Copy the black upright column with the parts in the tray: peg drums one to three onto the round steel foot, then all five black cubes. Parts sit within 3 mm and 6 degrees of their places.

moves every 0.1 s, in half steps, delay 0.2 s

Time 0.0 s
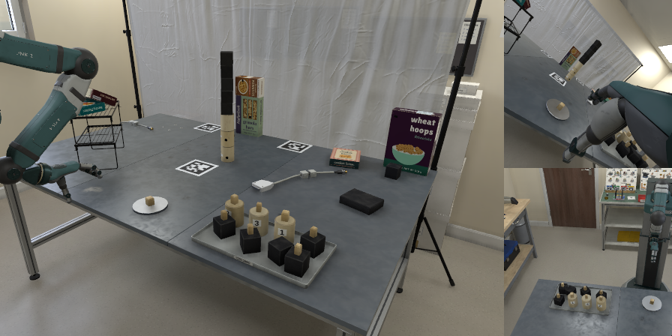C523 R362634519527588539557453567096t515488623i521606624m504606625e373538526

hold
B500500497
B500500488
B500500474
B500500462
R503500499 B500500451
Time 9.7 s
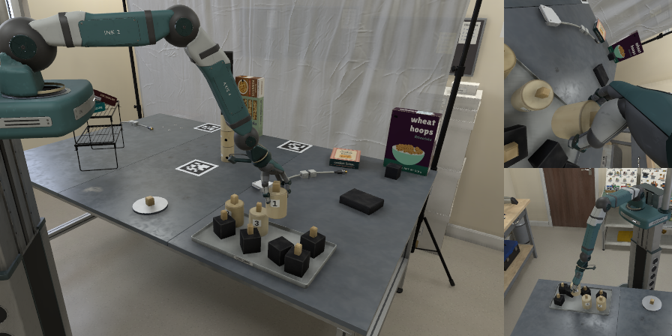C523 R520636518517594472567510573064t515504624i521584625m504583625e454506493

R415470541501486502500
R406496546501484502500
R402512547501484502500t500516499m501495499
R403518549501484502500
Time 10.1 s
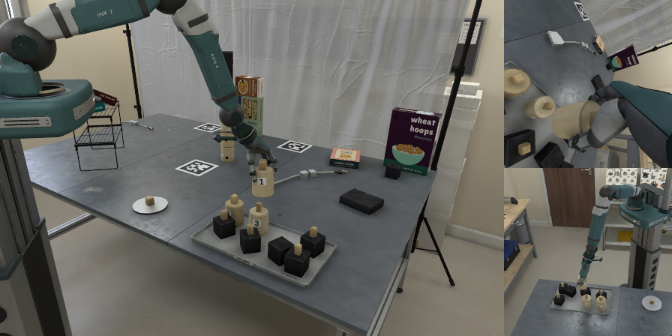C523 R509622523518595473563510577064t515504624i521584625m504583625e448489497

R402522547501482502500
R401522545501482502500
R402524547501480502500
R404524547501480502500
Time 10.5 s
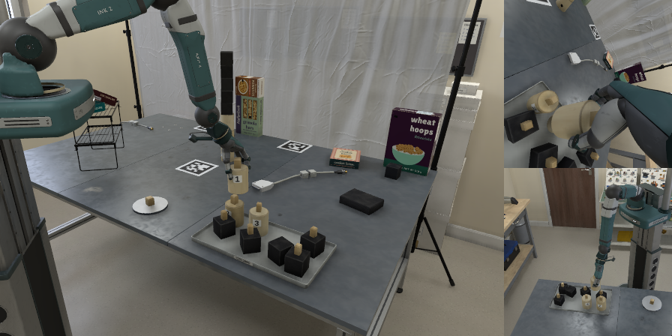C523 R489625533521595476553510584064t515505624i521584625m504583625e442488506

R404524547501480502500
R403526545501478502500
R403526545501478502500
R401526545503478501500t500516500
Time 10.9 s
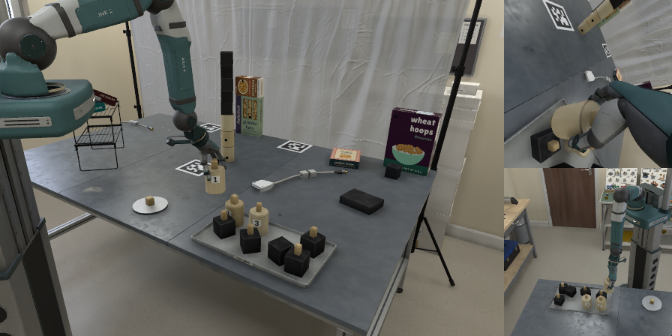C523 R465631544524595480538510592064t515505624i521584625m504583625e434490517

R399524546503476501500
R397522547501474502500
R397522545501474502500
R397520545501474502500
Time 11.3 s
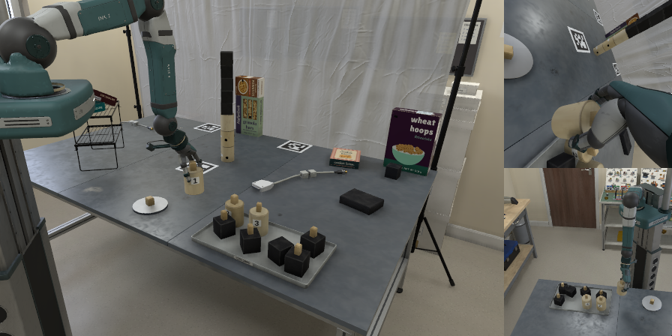C523 R445637554526595485522509597064t515505624i521584625m504583625e424495528

R397520547501474502500
R401522545501476502500
R408524541501478502500
R415524535501480502500
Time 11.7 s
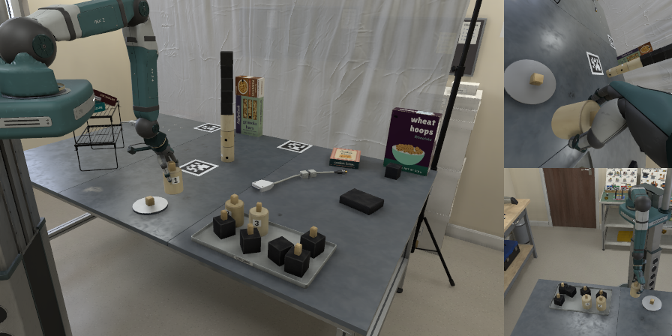C523 R423642564528595490502510600064t515505624i521584625m504583625e410500537

R427522528501482502500
R442520521500486500500
R457520516502490499500
R466520513503492501500
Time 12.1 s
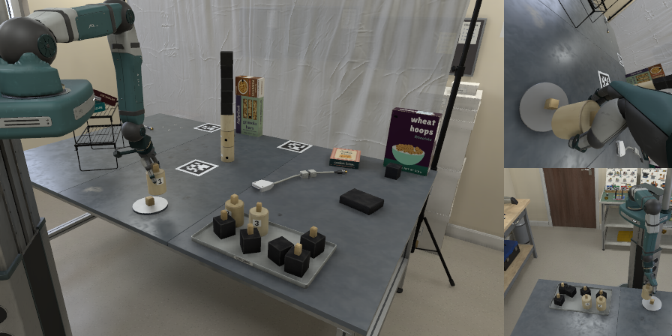C523 R406647571529596494487510599064t515505624i521584625m504583625e398505543

R475518508500494500500
R482516504
R491508503
R496502499500500500500
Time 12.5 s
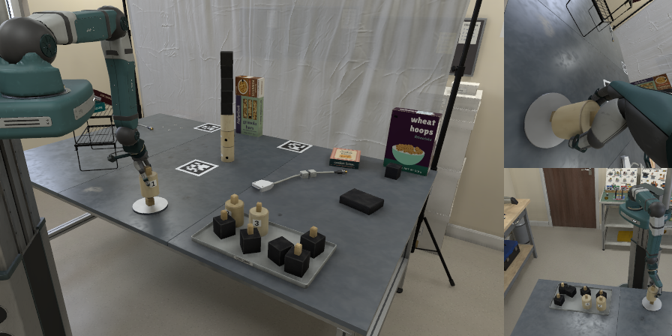C523 R399652574529596497480509598064t515505624i521584625m504583625e392510545

hold
hold
R500500500
R501502504501502502500t500513500i500491500m500495500
R502506506499504504500m500496500
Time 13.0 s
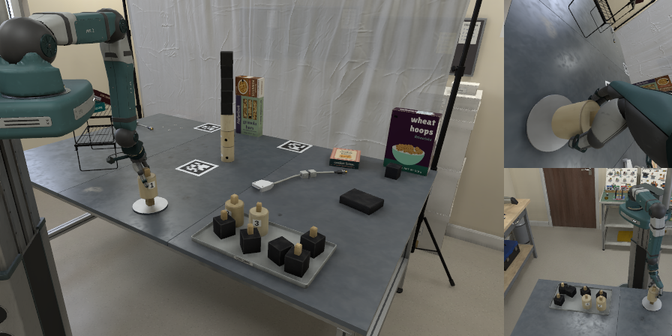C523 R397653575529596497479509597064t515505624i521584625m504583625e391511545

R503506508499506504500t501512500
R502506506t501511500i499492499
R501508502501502502500
R500510500
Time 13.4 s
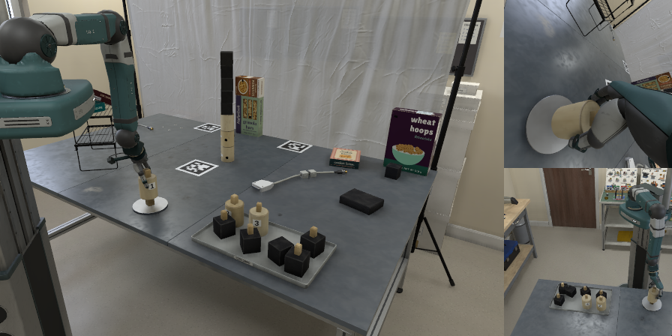C523 R398655576527596496482509598064t515505624i521584626m504584626e391512545

R500510500
R500510500t500510500
R500510500
R500510500
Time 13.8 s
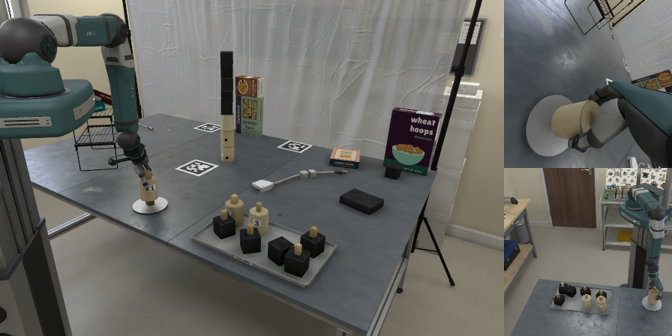C523 R398657576526596496483509598064t515505624i521584625m504584626e392515545

R498510501
R498510501
R498510501
R500510500
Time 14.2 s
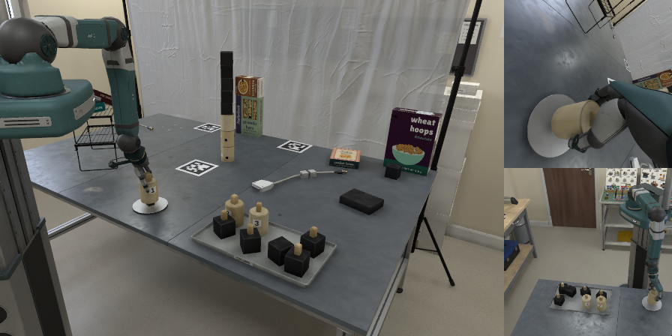C523 R398660576526596496483509598064t515504624i521584625m504583626e392517545

R500510500
R498508501
R497508499
R499510498i500493500m501497499
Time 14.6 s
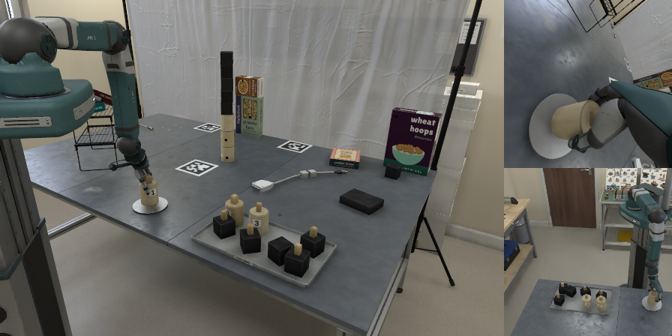C523 R398662576526596495483509598064t515504624i521584625m504583626e392520545

R500510500
R500508500
R499506498
Ri499494500
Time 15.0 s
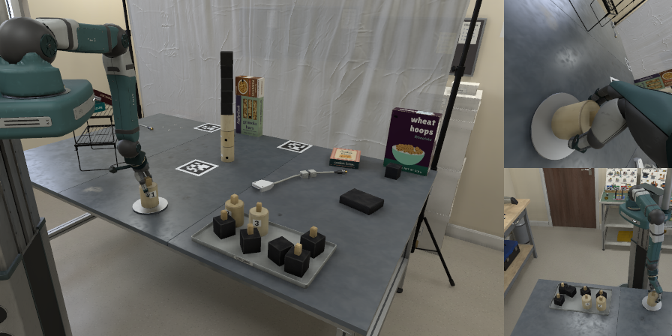C523 R398664576526596496483509598064t515504624i521583625m504583625e392522545

R500504500
R500500500
hold
hold
hold
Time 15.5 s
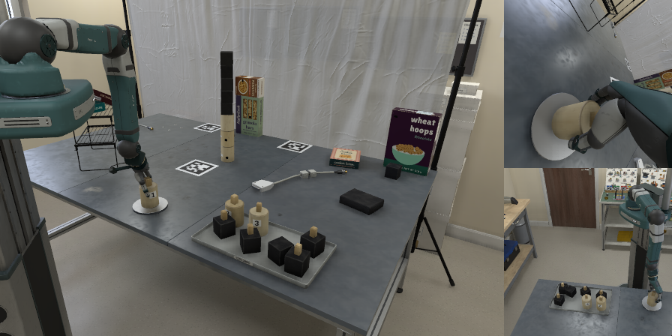C523 R398664576526597496483509598065t515504624i521583625m504583625e391522545

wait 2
R500502500t501506501i500497500m500499500
Rt500501500i500499500m500499500
Rt500498500i500502500m500502500
Rt500496500i500504500m500504500
Rt500492500i500512500m500513500
Rt501491500i500513500m500514500
Rt501496500i500509500m500510500
Rt501501500
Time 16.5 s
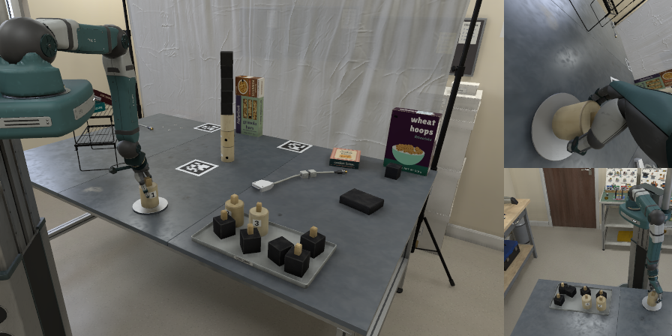C523 R397665576526597496483509598072t514500624i521587625m504586625e391522545

R499496498t500503501i500499500m500499500
R501476497t500506501i500496500m500497500
R505452496500502500500t500501500i500499500m500499500
R515430495500506500500
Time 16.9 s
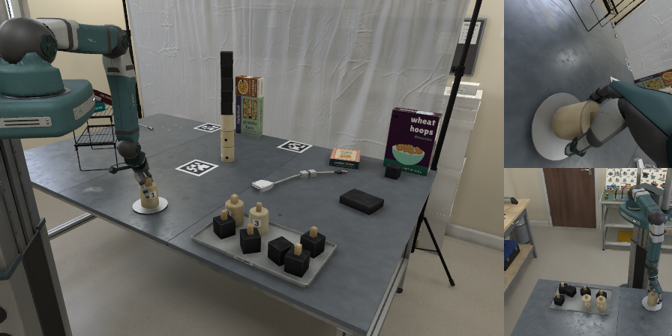C523 R397664576526597496483509598088t515495624i521598626m504598625e391522545

R529422492499510503500m500501500
R551428487500522506500
R568440482501532510500i500501500
R573458478503536509500
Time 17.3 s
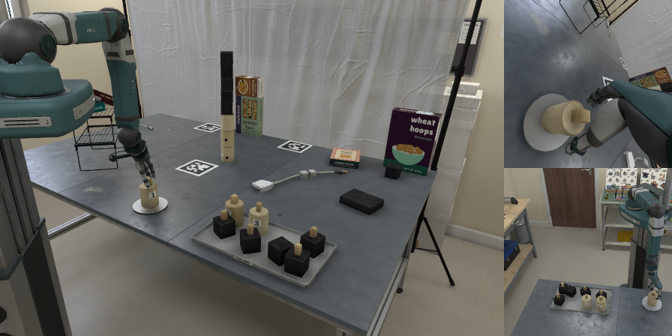C523 R401651575525597495487509599085t515496624i521597626m504597625e394508544

R573476478503536509500
R570488477504536511500
R570492477504536511500
R568494475506536511500
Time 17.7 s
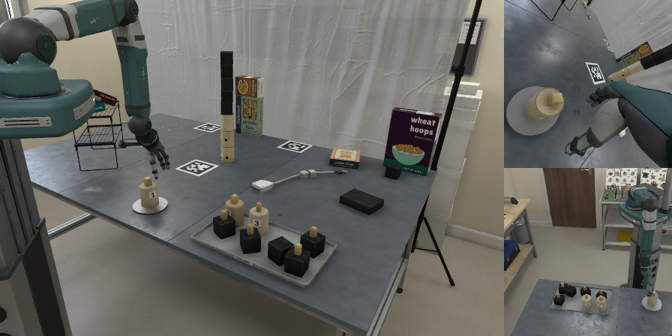C523 R415641571515598492512506599086t515496624i521598625m504597625e404499539

R568496475506534511500
R566498476506534511500
R566498476506536511500
R566500476508536510500
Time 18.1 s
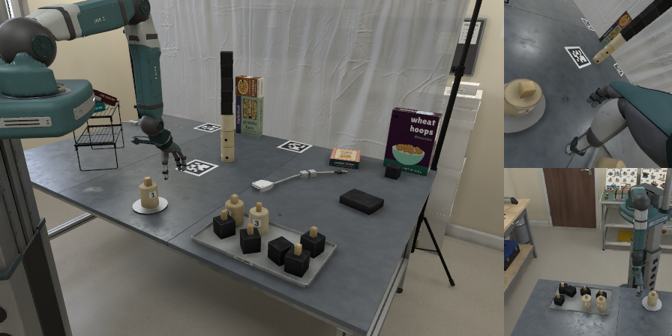C523 R428640566505600493538505592086t515496624i521598625m504597625e415498534

R564500477508534510500
R565500474508534510500
R567498474508536510500
R567500474509536509500
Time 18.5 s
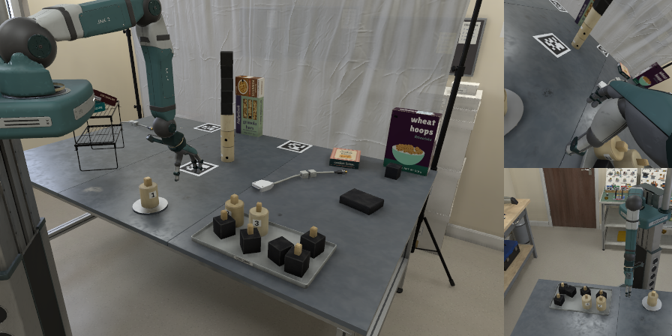C523 R441640562495600498561505579086t515496624i521598625m504597625e424498529

R567500474509534509500
R567498474509534509500
R568496471509534509500
R572498468509534508500
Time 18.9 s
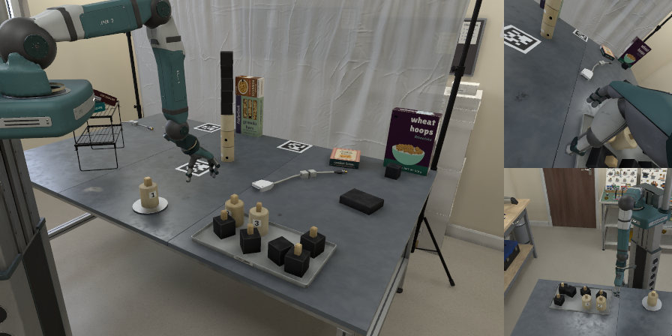C523 R453640557489599506578505563086t515496624i521598625m504597625e432499523

R573502467509534508500
R576506468509534508500
R572512470508532506500
R563516473508524504500
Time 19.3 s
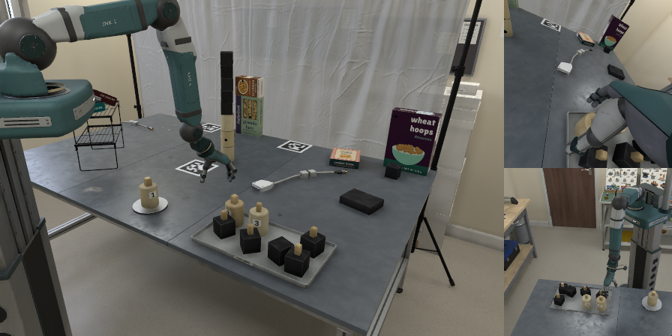C523 R470639551484597517592508538086t515496624i521598625m504597625e439501516

R549520477505518503500
R533526485503512501500
R518526490502506499500
R509514495
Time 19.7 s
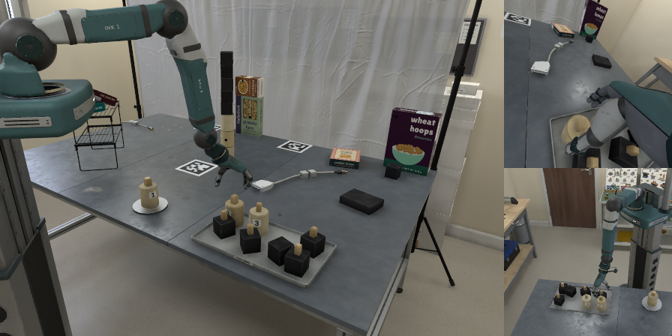C523 R484643546484595526597510520086t515496624i521598625m504597625e445506510

R503504497
R501500497500500500500
hold
R500506500t500505500i500496500m500495500
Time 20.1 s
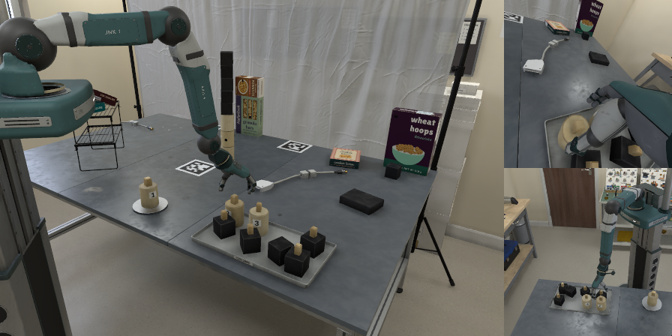C523 R486646545485595527598510517086t515496624i521598625m504597625e446510509

R500532500
R501558497t500505500i500496500m500495500
R501568497t500505500i500496500m500495500
R501562497t500505500i500496500m500495500
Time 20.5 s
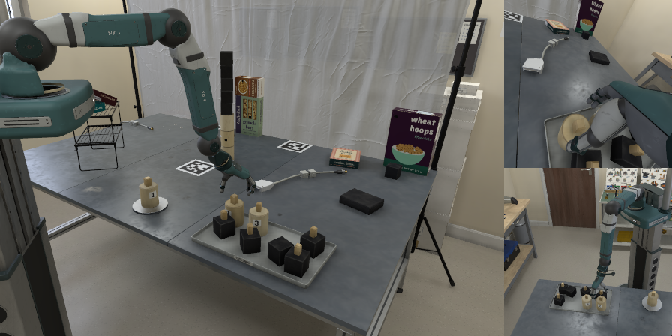C523 R486649545485595527598510517079t515500624i521594626m504593625e446513509

R499544498t500505500i500496500m500495500
R500528500t499500500i500496500m500495500
R500516500t500498500i501496500m499500500
R499508498i501496500m500501500
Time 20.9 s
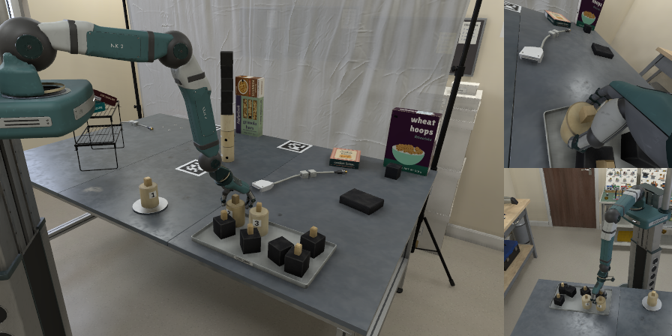C523 R486662545485595527598511517069t515505624i521590626m504588625e446525509

R499504498i500495500
Rt500504500i500499500m500498500
Rt500508500i499497500m500496500
Rt500511500i500496500
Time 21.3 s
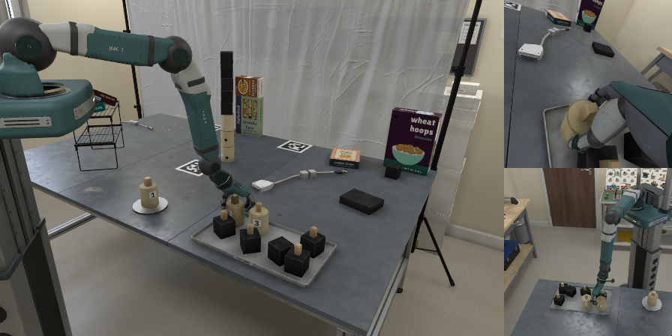C523 R486665545485595527598510517069t515503624i521586625m504588625e446528509

Rt500509500i500495500
Rt500510500i500493500m500496499
R503500501498498501500t501512500i500491500m500495499
R508500504491488499500t501515499i499490499m500494499
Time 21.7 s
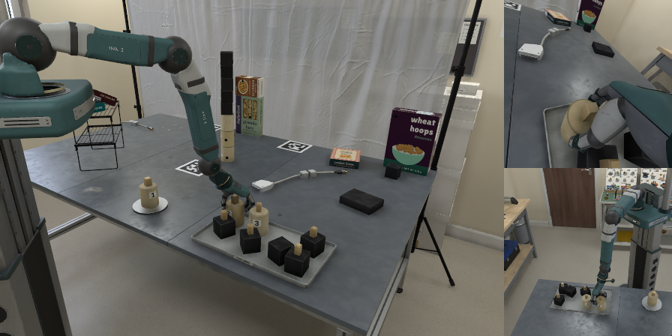C523 R486665545485595527598510517065t515505624i521586625m504586625e446528509

R510500505484478497500t501516500
R512500504482474496500
R513500506484472495500i500490500
R510502505483472493500
